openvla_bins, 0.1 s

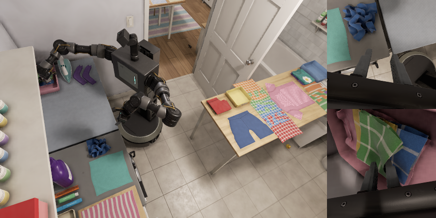R -1090 -278 1688, -58 3 81, 50 80 33, 17. L -327 87 1318, -58 50 64, 3 -78 63, 38. Base. Camera 2238, 9 -56 -83

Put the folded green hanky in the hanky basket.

129 130 126 128 128 128 38 128 128 128 128 128 128 89 128 128 128
